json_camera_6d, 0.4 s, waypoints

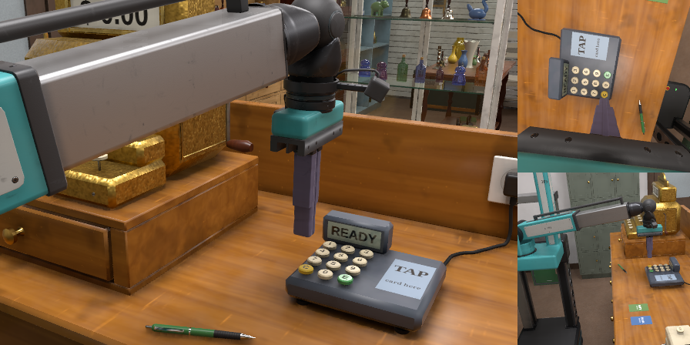R 63 73 765, -2 95 31, -48 26 -84, 0. Camera 413, 2 -95 -30
{"arm": {"position": [0.063, 0.073, 0.765], "rotation": [0.878, 0.163, -0.450, -0.478, 0.263, -0.838], "gripper": 0.000}}

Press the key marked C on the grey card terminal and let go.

{"arm": {"position": [0.063, 0.094, 0.770], "rotation": [0.878, 0.160, -0.452, -0.479, 0.262, -0.838], "gripper": 0.001}}
